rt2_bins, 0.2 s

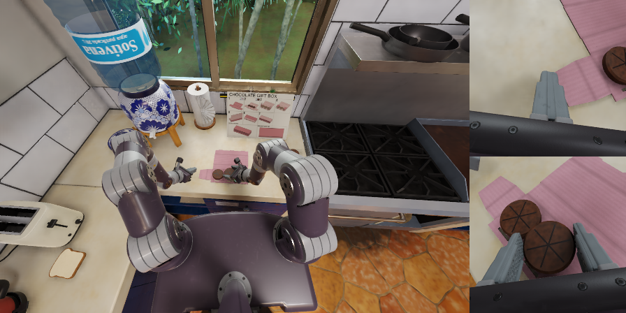R 446 10 44, 49 57 -66, 76 -65 1, 65. L 470 221 41, 61 -43 -67, -58 -81 0, 0. Base. Camera 14 -2 864, 55 -2 -83, -4 -100 0

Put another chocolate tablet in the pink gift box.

0 128 129 122 128 128 128 105 128 128 128 128 128 128 255 128 128 128
